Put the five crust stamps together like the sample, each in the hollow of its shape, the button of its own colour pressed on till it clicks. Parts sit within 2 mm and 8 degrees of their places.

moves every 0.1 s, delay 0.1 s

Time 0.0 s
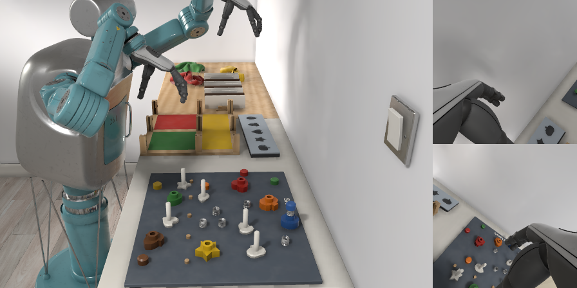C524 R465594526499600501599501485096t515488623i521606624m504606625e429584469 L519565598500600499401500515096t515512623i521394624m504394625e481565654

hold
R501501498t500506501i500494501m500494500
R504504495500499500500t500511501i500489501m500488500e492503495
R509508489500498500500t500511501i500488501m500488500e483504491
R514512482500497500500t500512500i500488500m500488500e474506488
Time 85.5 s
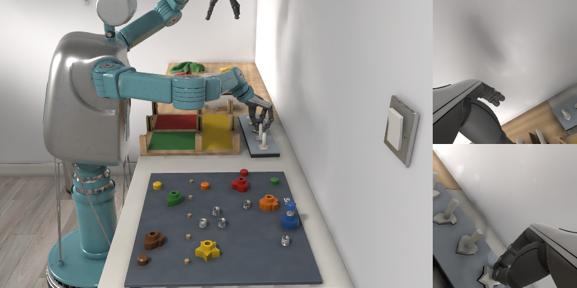C524 R541651615504600502596495526000t515534625i520543623m504554626e482596542 L508565688500600499403500475096t515512623i521394624m504394625e451565725

hold
hold
R500500499499500500500
R500501499
R500501500499500500500
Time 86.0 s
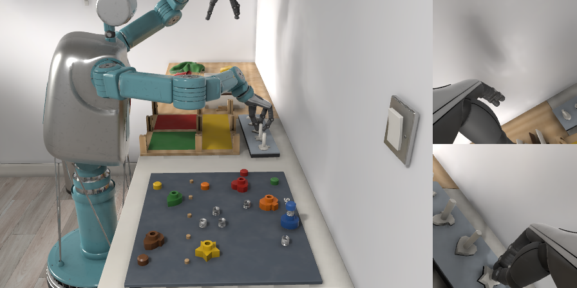C524 R541651615504600501597495525000t515534625i520543623m504554626e482596543 L508565688500600499403500475096t515512623i521394624m504394625e451565725

R500502500499500500500
hold
R500502500
hold
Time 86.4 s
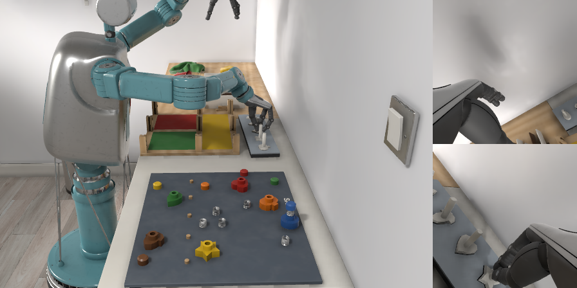C524 R541652615504600500597496526000t515534625i520543623m504554626e482596543 L508565688500600499403500475096t515512623i521394624m504394625e451565725

R501502500
R500502500
R500502500
R500502500
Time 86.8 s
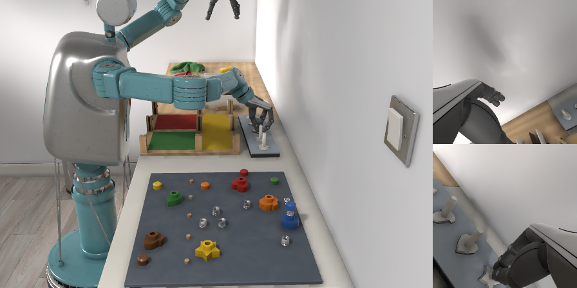C524 R541653615504600500597496526000t515534625i520543623m504554626e482596543 L508565688500600499403500475096t515512623i521394624m504394625e451565725

R501502500
hold
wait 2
Rt500502499i500502501m500498499
Rt499500500i500501500m500499500
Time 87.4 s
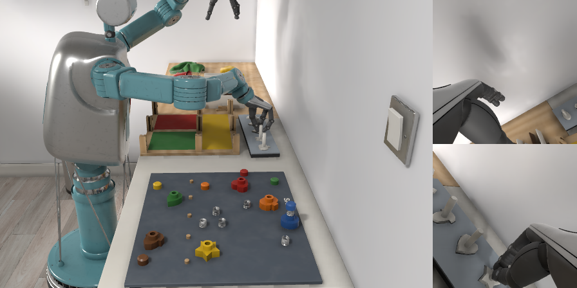C524 R542653615504600500597496526000t515534625i520543623m504554626e483597543 L507565688500600499403500475096t515512623i521394624m504394625e451565725

Rt500499500m500501500
Rt500498500i500501500m500502500
Rt500498500i500502501m500503500
Rt500497500i500503502m500503500
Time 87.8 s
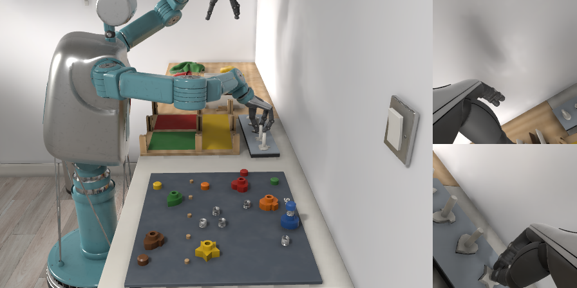C524 R542653615504600500597496525003t515532625i520544623m504556626e483597543 L508565688500600499403500475096t515512623i521394624m504394625e451565725

Rt500493500i500513502m500508500
Rt500489500i500522502m500512500
Rt500485499i500523501m501513499
Rt500489499i501518500m501513499
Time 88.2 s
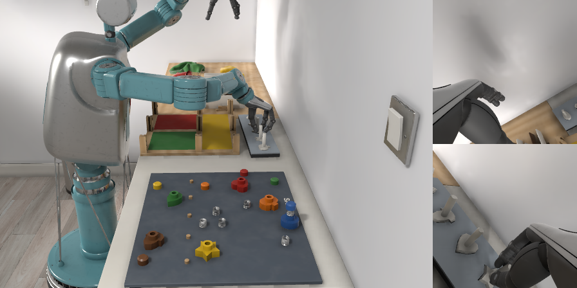C524 R542653615504600500597496525023t515524625i520560626m504565626e483597543 L508565688500600499403500475096t515512623i521394624m504394625e451565725

Rt500495500i501511500
Rt500501500
Rt500502500i500503500
hold
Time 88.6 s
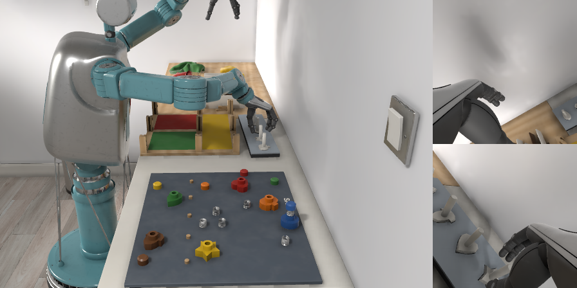C524 R542653615504600500597496526042t515518624i521575626m504576625e483597543 L508565688500600499403500475096t515512623i521394624m504394625e451565725

R500499500
R499496500
R499490500
R500483500e499489501
R500479500
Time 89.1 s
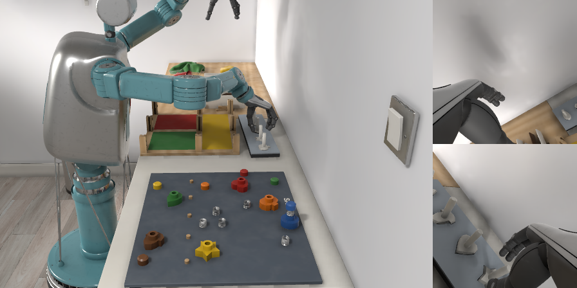C524 R541650615504600500597496526042t515518624i521575626m504576625e482595543 L508565688500600499403500475096t515512623i521394624m504394625e451565725

R500478501
R500483501
R501488501
R500493500
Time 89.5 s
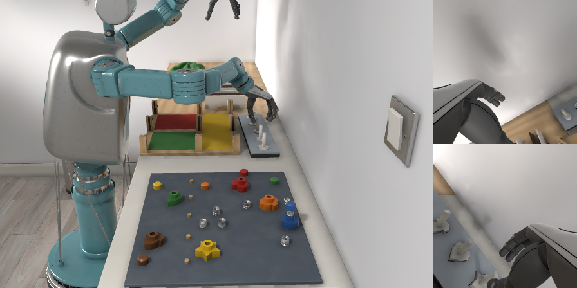C524 R542643615504600500597496525042t515518624i521575626m504576625e482591543 L508565688500600499403500475096t515512623i521394624m504394625e451565725

R500496500
R500499500
hold
hold
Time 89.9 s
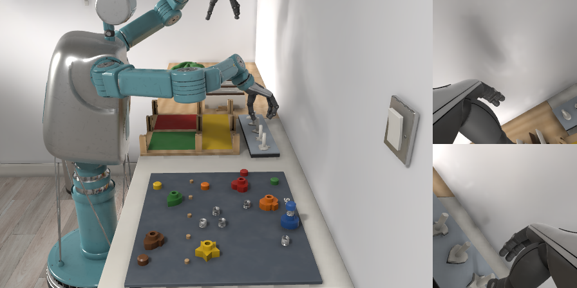C524 R542641615504600500597496525042t515518624i521575626m504576625e482591543 L508565688500600499403500475096t515512623i521394624m504394625e450565725

R498499498500501500500
R496498494500502500500
R492496488500504500500
R489495483500506500500
R487495476500509501500
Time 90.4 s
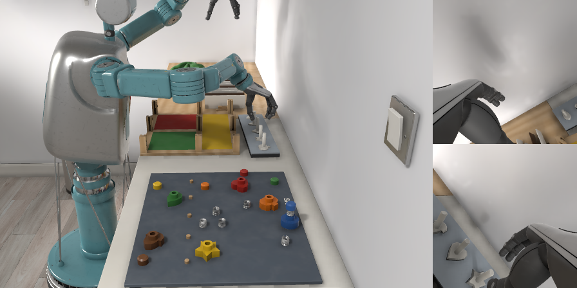C524 R539640612505600500598496522042t515518624i521575626m504576625e480591540 L508565688500600499403500475096t515512623i521394624m504394625e450565725

R486496468500511501500
R486498461500514501500
R486500455500516500500
R485502452500517500500e474502473
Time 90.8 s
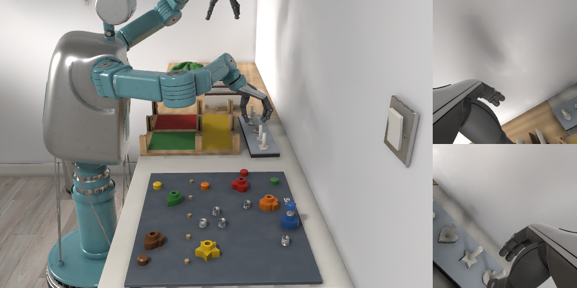C524 R533639598504600500600496504042t515518624i521575626m504576625e472592530 L508565688500600499403500475096t515512623i521394624m504394625e450565725

R483502450500517501500
R484501450500518501500
R485500450500518501500
R485501451500518501500
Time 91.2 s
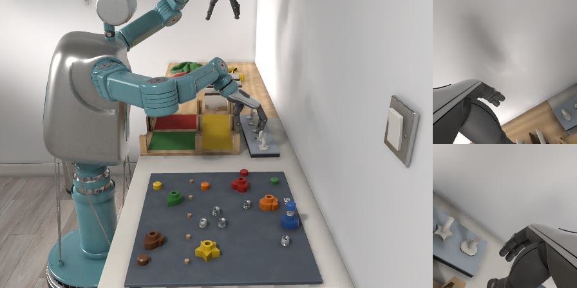C524 R527639577504600500598496479042t515518624i521575626m504576625e459594519 L508565688500600499403500475096t515512623i521394624m504394625e451565725

R486502452500518501500
R485503452500518501500
R483503453500518501500
R477502456500517500500
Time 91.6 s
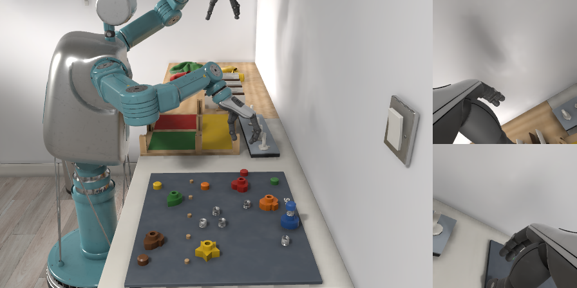C524 R520640557503600500589498455042t515518624i521575626m504576625e447597512 L508565688500600499403500475096t515512623i521394624m504394625e451565725

R471500459500517500500
R465499463500518500500
R462498468500518501500
R462498471499517501500e466510494 Le500499500
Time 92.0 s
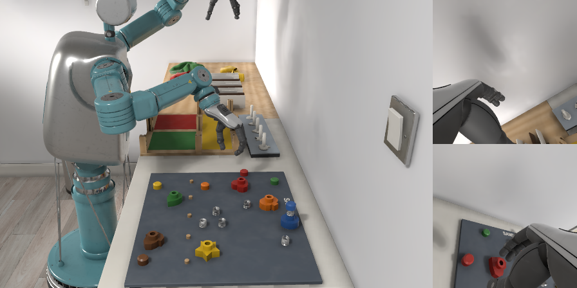C524 R507640540503600500575498434042t515518624i521575626m504576625e431600508 L508565688500600499403500475096t515512623i521394624m504394625e451565725

R462498472499516501500
R464498474500515500500
R466499475500514500500
R469499477500513501500
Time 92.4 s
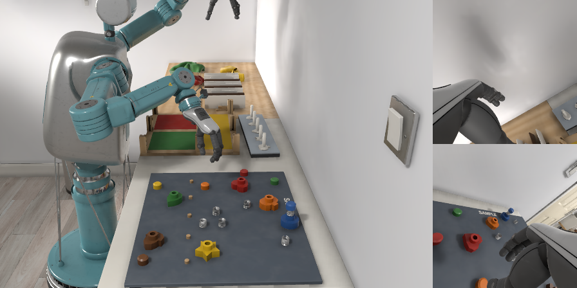C524 R492639529503600499558498418042t515518624i521575626m504576625e417604507 L508565688500600499403500475096t515512623i521394624m504394625e450565725

R470500479500512501500
R472502479500511501500e469493503
R475505480500510500500e468485504
R480508480499507500500e471484505
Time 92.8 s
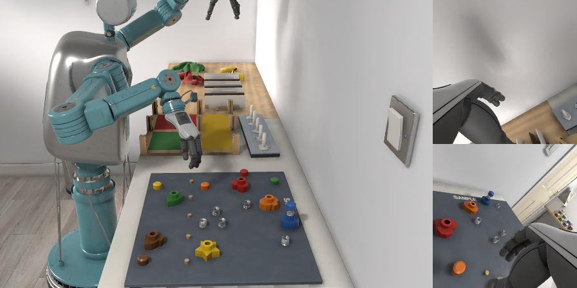C524 R479639520502600499543498410042t515518624i521575626m504576625e403602508 L508565688500600499403500475096t515512623i521394624m504394625e450565725

R484510480499505500500
R487511481500503501500
R488512484500502500500
R492513488500501500500
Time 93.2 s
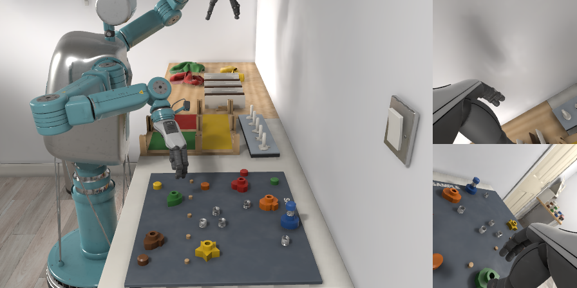C524 R473644512501600498537498407042t515518624i521575626m504576625e394600510 L508565688500600499403500475096t515512623i521394624m504394625e450565725

R496514493500501500500
R499514496
R500513498
R500511499
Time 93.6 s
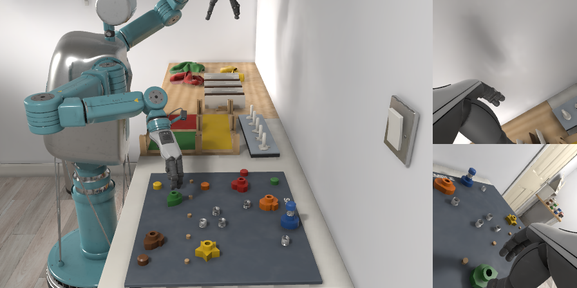C524 R471649509501600498536498407042t515518624i521575626m504576625e392600511 L508565688500600499403500475096t515512623i521394624m504394625e450565725

R500508500
R501505501
R500503501
hold
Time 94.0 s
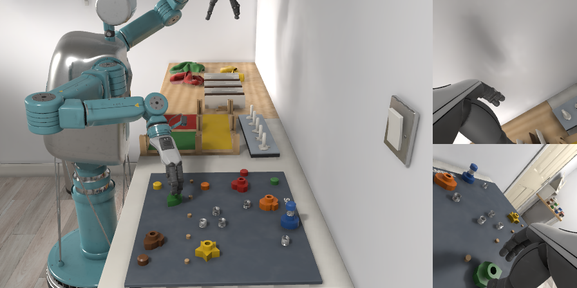C524 R471652509502600498536498407042t515518624i521575626m504576625e392600511 L508565688500600499403500475096t515512623i521394624m504394625e450565725

hold
hold
R500501500
R500502500
R500505500
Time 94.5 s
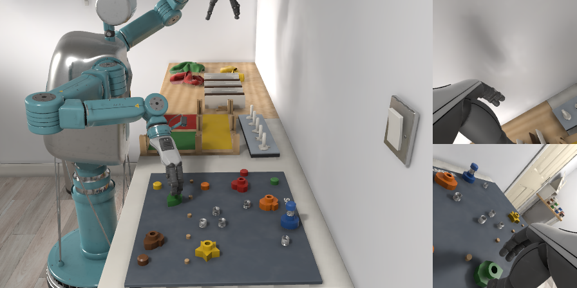C524 R471653509502600498536498407042t515518624i521575626m504576625e392600511 L508565688500600499403500475096t515512623i521394624m504394625e450565725

R500508500
R500510500
R500509500
R500506500
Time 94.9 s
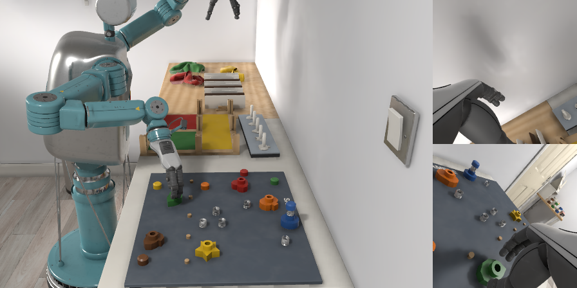C524 R471656509502600498536498407042t515518624i521575626m504576625e392600511 L508565688500600499403500475096t515512623i521394624m504394625e450565725

R500504500
hold
hold
hold
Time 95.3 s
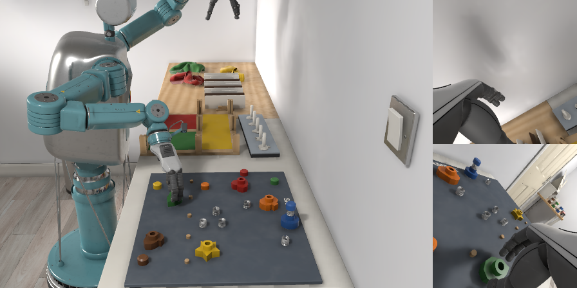C524 R471658509502600498536498407042t515518624i521575626m504576625e393600511 L508565688500600499403500475096t515512623i521394624m504394625e450565725

Rt500505500i500494500m500496501
hold
Rt500505500i500494500m500496500
Rt500504500i500494500m500494500
Rt500504500i500494500m500494500
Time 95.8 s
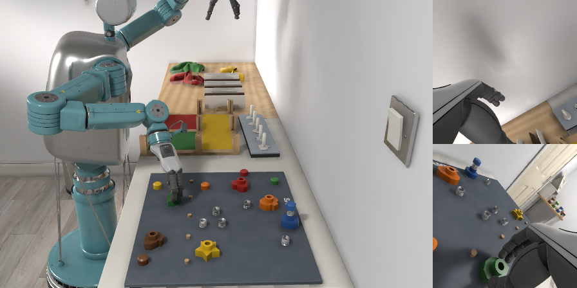C524 R471658509502600498536498407032t515523624i521569626m505572625e393600511 L508565688500600499403500475096t515512623i521394624m504394625e450565725

Ri500494500
Rt500504500i500494500m500494500
Rt500504500i500494500m500494500
Rt500499500i500498500m500494500
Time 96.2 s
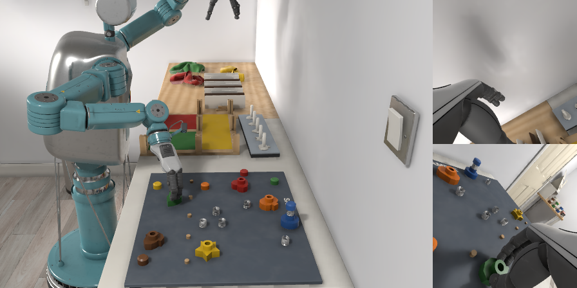C524 R471657509502600498536498407023t515526625i521563626m505565626e393600511 L508565688500600499403500475096t515512623i521394624m504394625e450565725

Ri500499499m500494500
Rm500494500
Rm500494500
Rt500505499i500497499m500500499
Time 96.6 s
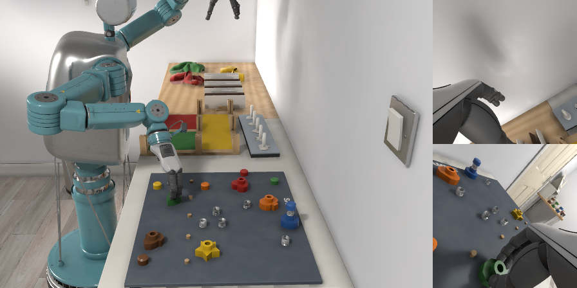C524 R471657509502600498536498407021t515524625i521561625m505558626e393600511 L508565688500600499403500475096t515512623i521394624m504394625e450565725

Rt500510498i500495499m500500499
R500498500t501513497i500493498m500499498
R500494500t501509498i500495499m500498499e498503501
R500488500
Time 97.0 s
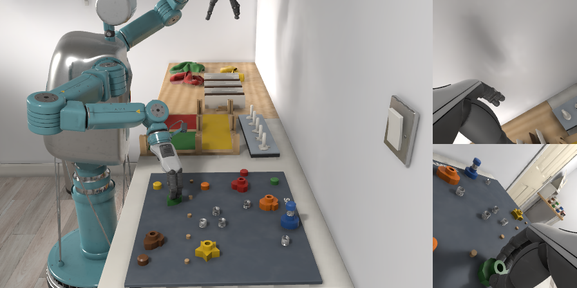C524 R471657509502600498536498407019t515526624i521560625m504558625e392600511 L508565688500600499403500475096t515512623i521394624m504394625e451565725

R501482500
R504476503500499500500i499494498
R507472507500498500500
R515470514500496500500
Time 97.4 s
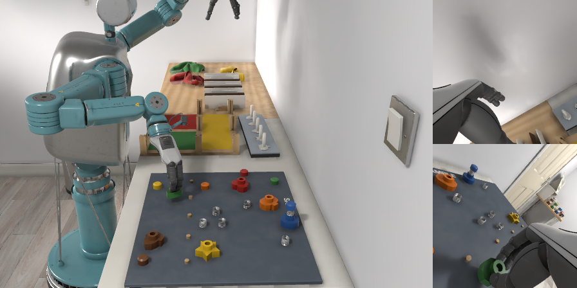C524 R472649510502600498537498407017t515527624i521560625m504557625e393600511 L507565688501600499403500475096t515512623i521394624m504394625e451565725

R524471520500494500500e532501491
R533479528500490500500
R539487532500486500500t500509499i500493498
R542493534500483500500
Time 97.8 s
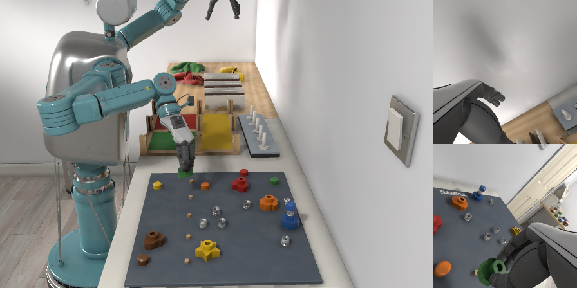C524 R483638519502600498547498412017t515527624i521560625m504557625e409599507 L507565688501600499403500475096t515512623i521394624m504394625e450565725

R543495534500483500500i500492498
R543496534500483500500t501509498
R543496533500482500500m500498499
R542495534500482500500t502510497i499492497
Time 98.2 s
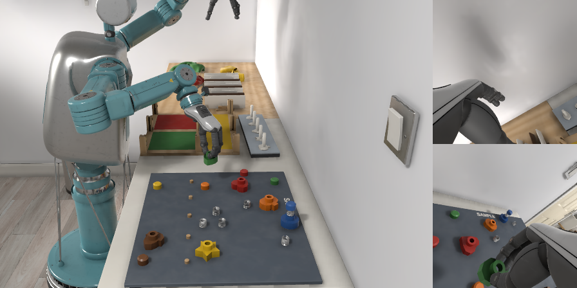C524 R501636533502600499567498426016t514528625i522560626m504557625e429598507 L508565688501600499403500475096t515512623i521394624m504394625e451565725

R539495535501483499500i499491497
R533495537501483499500
R525496540500482499500
R517497544500482499500
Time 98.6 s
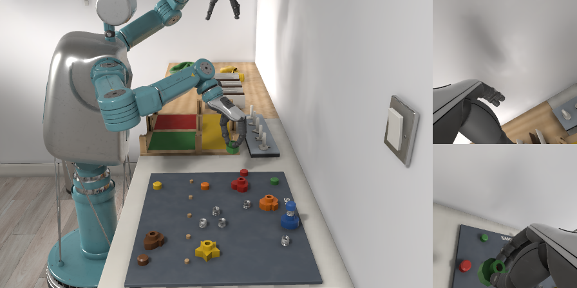C524 R516634548502600500584498445016t515528624i522560626m504557625e445597512 L508565688501600499403500475096t515512623i521394624m504394625e451565725

R512499546500483500500e527496511
R508501547500483500500
R506501546500482499500
R506502546501482500500
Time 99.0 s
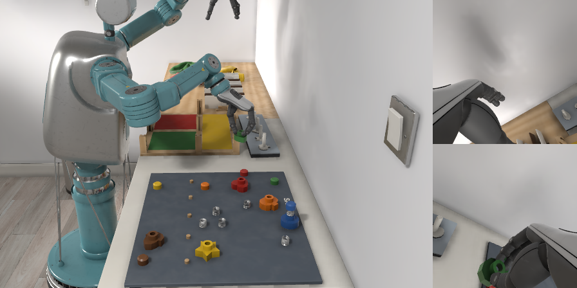C524 R521634567502600500595498468016t515528624i522560626m504557625e456596517 L507565688501600499403500475096t515512623i521394624m504394625e450564725

R508501545501483500500
R508501546501483500500
R508501547500483500500e526497520
R509502548500483500500
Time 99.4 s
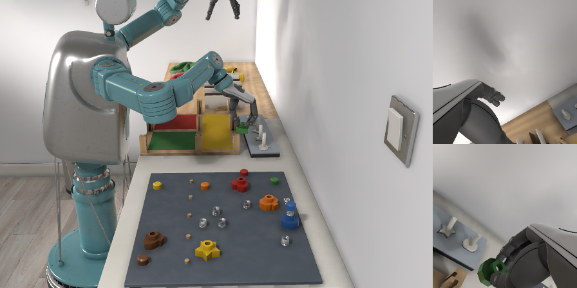C524 R524635587502600501600498493016t515528624i522560626m504557625e467596525 L508565688500600499403500475096t515512623i521394624m504394625e450565725

R509503548501482499500
R507501546501482499500
R506498545501483500500
R507497546500483500500
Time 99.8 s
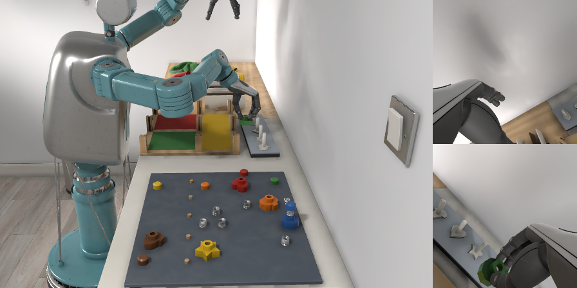C524 R528635606502600501598498518016t515528624i522560626m504557625e476596535 L508565688500600499403500475096t515512623i521394624m504394625e450565725

R508498546500483500500t503510498i499490497m500499501e520497528
R508499544501483500500
R507500542501483499500
R506500542501484499500
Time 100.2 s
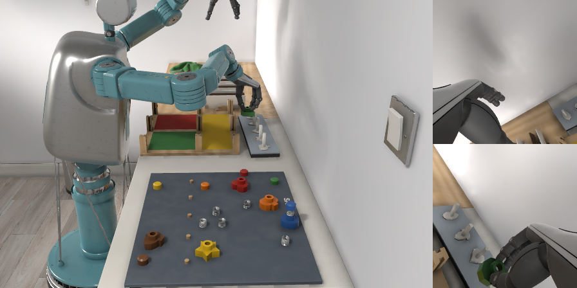C524 R531634625501600502591498541016t516528624i522560626m504557626e484596547 L508565688500600499403500475096t515512623i521394624m504394625e450565725

R506499541501485500500
R505498539500485500500e512497529
R505497537500486499500
R505498535501487499500
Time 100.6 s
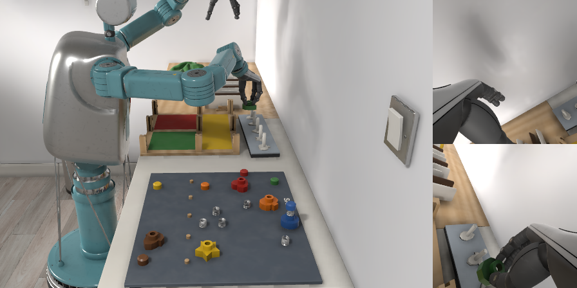C524 R533634642501600502579498561016t516527624i522560626m504557626e490595559 L508565688500600499403500475096t515512623i521394624m504394625e451565725

R505499533501488500500
R505500530500489500500
R505500528500490500500
R505500526501492500500
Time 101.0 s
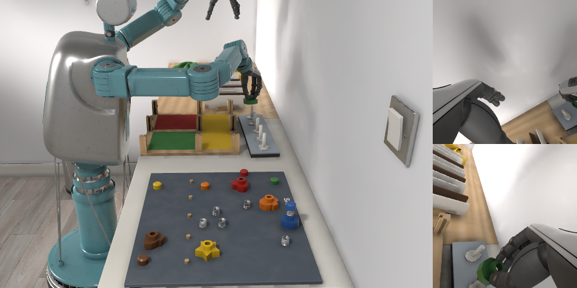C524 R535634655500600502568498573016t516527624i522560626m504557626e492596571 L508565688500600499403500475096t515512623i521394624m504394625e450565725

R505500524501494499500
R505502522500495499500
R504504520500496500500
R503507515500497500500
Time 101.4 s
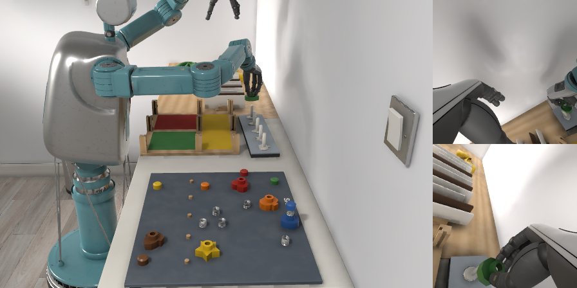C524 R537634665500600503561498579016t516527624i522560626m504557626e493597580 L508565688500600499403500475096t515512623i521394624m504394625e450565725

R502510509t500510497m500500499
R501513503e500503502
R500513501
R500510500
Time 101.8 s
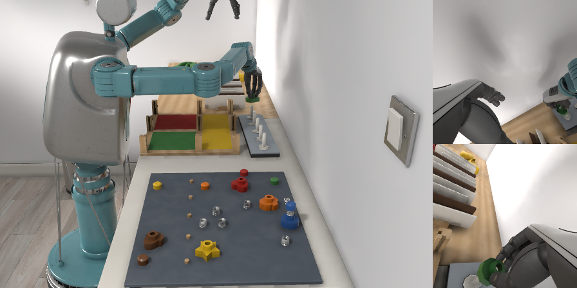C524 R538639669500600503560498580016t515528624i522560626m504557625e493599582 L508565688500600499403500475096t515512623i521394624m504394625e450565725

R500508500
R500506500
R500504500
R500502500t503510498m500499500
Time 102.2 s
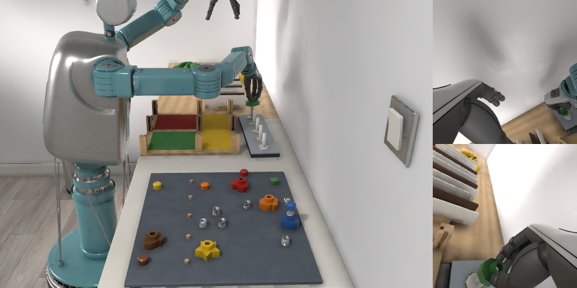C524 R538642669500600503560498580016t514528624i522560626m504557625e493600582 L508565688500600499403500475096t515512623i521394624m504394625e450565725

hold
hold
R500501500501498501500
R501502500501496503500t501509498i499492497
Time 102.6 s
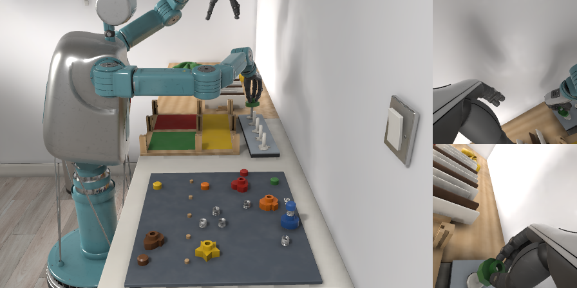C524 R538642669500600503559498580016t515527624i522560626m504557625e493600582 L508565688500600499403500475096t515512623i521394624m504394625e450565725

R502503499501496504500
R501503499501496503500t501508499
R500503499
R500504499
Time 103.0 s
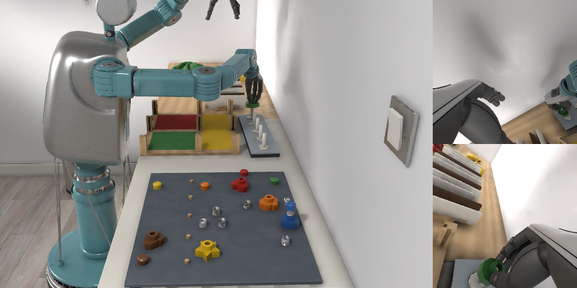C524 R539643669496600504555499584016t515527624i521560626m504557625e493602583 L508565688500600499403500475096t515512623i521394624m504394625e450565725

R500504500
R500504500i499493498
R500503500
R500503500
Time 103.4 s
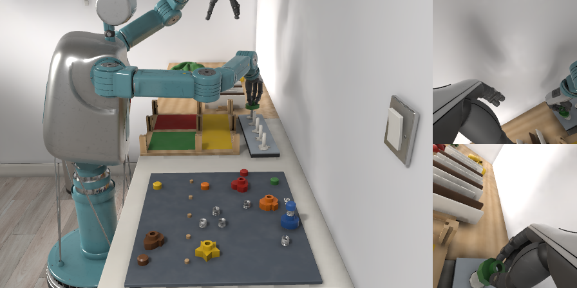C524 R538645669496600504555499584016t515527625i521560626m504557625e493603582 L508565688500600499403500475096t515512623i521394624m504394625e450565725

R500503500
R499503500
R499503500
R500503499
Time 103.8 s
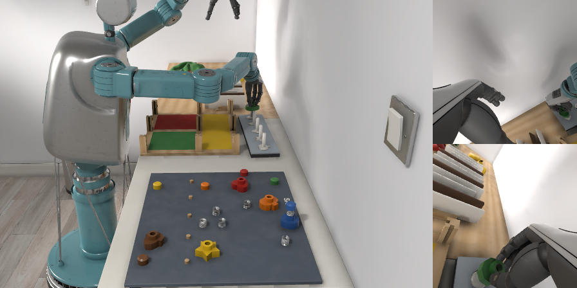C524 R538646669496600504555499584016t515527625i521560626m504557625e493604582 L508565688500600499403500475096t515512623i521394624m504394625e450565725

hold
hold
hold
R500501500500498501500
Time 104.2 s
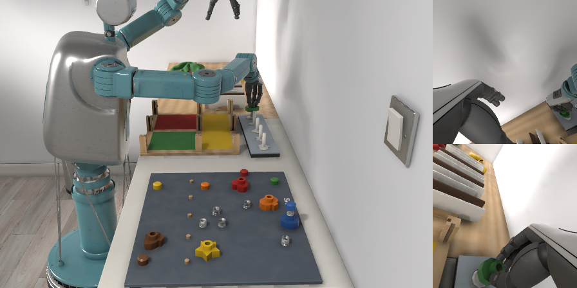C524 R538647668496600504555499584016t515527625i521560626m504557625e493604582 L508565688500600499403500475096t515512623i521394624m504394625e450565725

R500503501499497501500
R500506501499497501500
R500509502499497501500
R501510501499496501500
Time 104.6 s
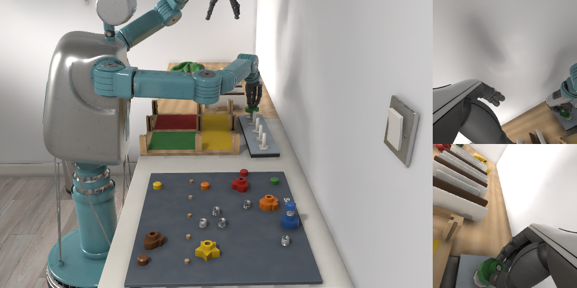C524 R538649669494600503551500586016t515527625i521560626m504557625e493605584 L508565688500600499403500475096t515512623i521394624m504394625e450565725

R501509501499496500500
R500508500499498500500
R500507499
R500506500
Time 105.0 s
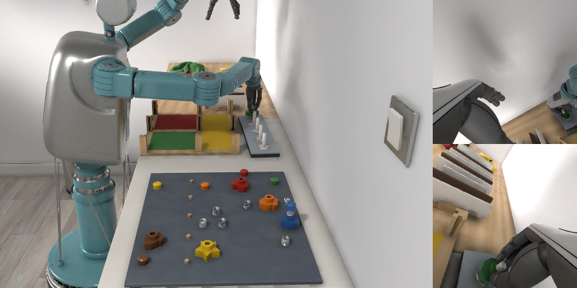C524 R538653669494600501548502588016t515527625i521560626m504557625e493607585 L508565688500600499403500475096t515512623i521394624m504394625e450565725

R500505500
R500503500
R500502500
R500502500
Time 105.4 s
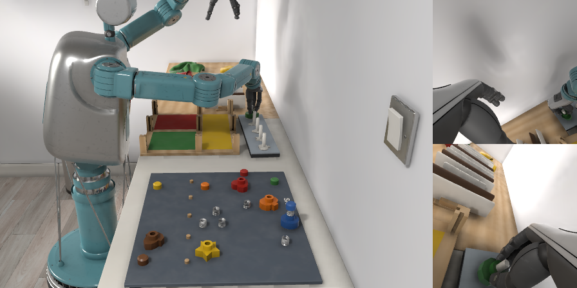C524 R538654669494600501548502588016t515527625i521560626m504557625e493608585 L508565688500600499403500475096t515512623i521394624m504394625e450565725

R500502499
R500502499
hold
hold
